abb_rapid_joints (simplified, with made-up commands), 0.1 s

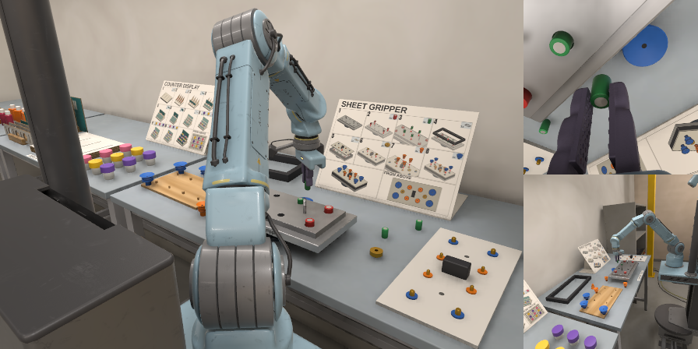R joints -42 40 -25 92 3 61 26, 558 239 970, 1 0 -100, 54 84 1, 15. Torso joints 529. Base. Camera -245 -325 1370, 69 62 -37, 66 -75 -4
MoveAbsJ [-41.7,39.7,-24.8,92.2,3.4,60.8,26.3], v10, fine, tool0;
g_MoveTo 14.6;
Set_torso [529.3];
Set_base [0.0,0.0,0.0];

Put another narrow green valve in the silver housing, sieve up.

MoveAbsJ [-46.3,39.1,-23.0,92.9,2.3,59.9,26.7], v400, fine, tool0;
g_MoveTo 9.8;
